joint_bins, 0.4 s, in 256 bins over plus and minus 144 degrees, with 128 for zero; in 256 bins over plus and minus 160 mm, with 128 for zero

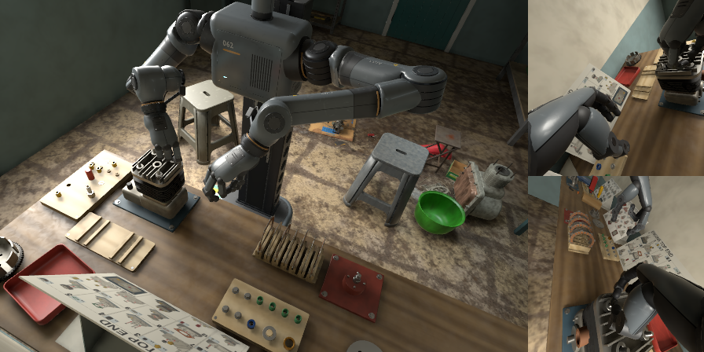R joints 18 40 -27 141 46 -88 13, 439 -74 187, 0 0 -100, 64 77 0, 3, tips 16 32 108, 25 58 109, 6 45 64, -14 43 57. L joints 76 90 -76 138 72 -47 40, 505 144 243, 0 0 -100, -83 56 0, 47, tips 17 -15 124, 26 -78 125, 6 -78 125, -13 -40 66. Torso joints 685. Base. Camera 946 400 832, -65 -24 -72, -43 90 9

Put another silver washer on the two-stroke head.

127 128 127 128 127 129 128 0 128 128 128 128 128 128 128 128 128 128 128 128 128 128 128 128 128 128 128 126 128 128 128 128 128 128 128 128 128 128 128 128 128 128 128 128
